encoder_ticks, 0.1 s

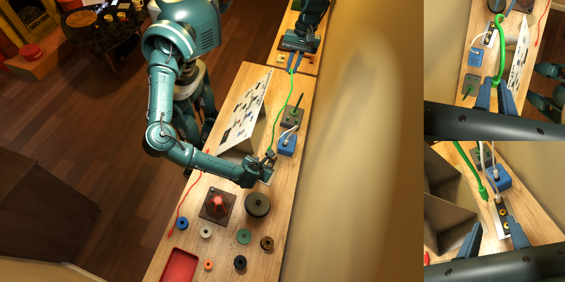R joints 62 70 -88 82 136 -53 -91, 465 -328 172, 18 69 -70, 97 -26 0, 43. L joints 106 8 -87 78 109 -85 -18, 457 -75 442, 0 -24 -97, -100 0 0, 13. Torso joints 494. Base. Camera 433 -781 996, -20 49 -85, 93 36 -1
2753,2843,1042,2977,3596,1449,1012,43,3252,2135,1062,2936,3286,1078,1841,13,494,0,0,2048

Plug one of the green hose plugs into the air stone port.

2752,2843,1042,2978,3596,1449,1012,43,3260,2092,1072,2893,3288,1070,1845,0,494,0,0,2048
